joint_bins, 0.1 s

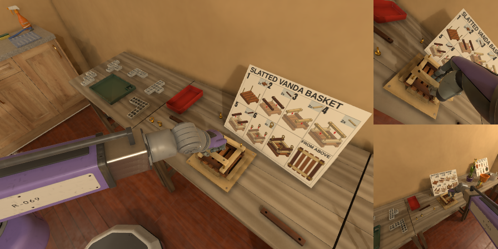R joints 36 80 67 21 -49 -36, 600 -316 904, -1 1 -100, 99 -16 -1, 15, tips 15 33 122, 24 64 123, 7 63 123, -9 30 73, -18 31 65. Torso joints 697. Base. Camera 262 -527 1485, 51 45 -73, 54 -83 -14

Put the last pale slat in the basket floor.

128 127 128 128 129 127 2 128 128 128 128 128 128 128 128 128 128 128 128 128 128 128 128 128 128 128
